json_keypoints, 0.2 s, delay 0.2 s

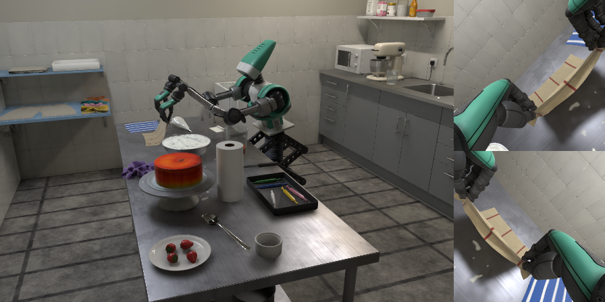R 719 -77 982, 0 0 -100, 97 26 0, 0, tips 15 41 125, 23 52 126, 3 47 125, -12 47 122, -28 49 109. L 725 115 979, 1 0 -100, -97 26 -1, 0, tips 13 -41 125, 22 -50 125, 4 -51 125, -12 -47 122, -28 -49 109. Base. Camera 1129 2364 1594, -31 -89 -34, -94 33 -1
{"right": {"points": [718.8, -77.3, 1101.5, 709.1, -79.9, 981.5, 728.4, -74.7, 981.5], "thumb": [15.0, 41.1, 124.5], "index": [22.5, 51.6, 126.1], "middle": [2.6, 47.2, 125.4], "ring": [-12.4, 46.9, 122.0], "little": [-27.7, 48.9, 109.5]}, "left": {"points": [724.0, 114.6, 1098.8, 715.2, 117.6, 978.7, 734.5, 112.4, 978.8], "thumb": [12.9, -40.9, 124.8], "index": [22.3, -49.6, 125.5], "middle": [3.9, -50.8, 125.4], "ring": [-12.5, -47.3, 122.0], "little": [-28.0, -49.4, 109.4]}, "base": [0.0, 0.0, 0.000]}

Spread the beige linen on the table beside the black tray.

{"right": {"points": [687.4, -77.7, 1150.5, 677.2, -80.3, 1030.6, 696.5, -75.1, 1030.5], "thumb": [19.0, 75.8, 106.4], "index": [18.6, 30.4, 116.0], "middle": [4.5, 38.4, 120.5], "ring": [-12.5, 47.8, 122.0], "little": [-27.6, 49.4, 109.5]}, "left": {"points": [690.0, 115.9, 1147.2, 680.7, 119.1, 1027.2, 700.0, 113.9, 1027.3], "thumb": [18.9, -76.3, 106.6], "index": [18.4, -29.3, 115.3], "middle": [4.9, -40.9, 120.4], "ring": [-12.5, -47.6, 121.9], "little": [-27.7, -50.2, 109.4]}, "base": [0.0, -0.2, 0.000]}
